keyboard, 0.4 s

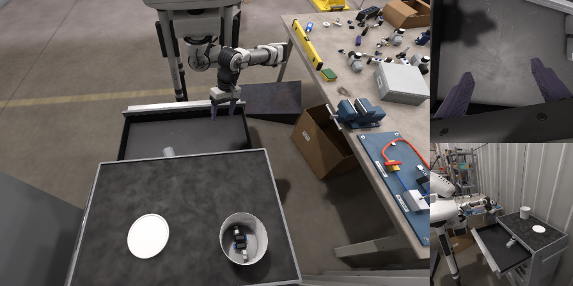R 21 613 544, -10 97 -23, -84 -20 -50, 75. Camera 819, -1 83 55, 100 2 0

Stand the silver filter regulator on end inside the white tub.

> a76 f13 s22 i9 e5 l5
